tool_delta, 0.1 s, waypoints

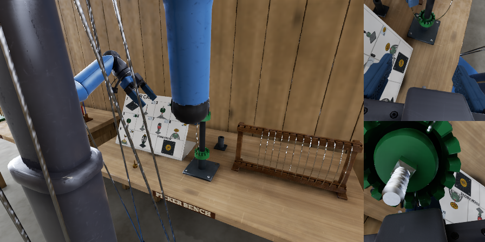R 54 347 798, 0 100 0, -95 0 -32, 5. L -152 252 813, 64 74 -21, -32 0 -95, 94. Base. Camera 1309, -1 40 92, 100 3 0

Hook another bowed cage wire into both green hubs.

R501500502500500500506 L501499501500500500500 B500500500
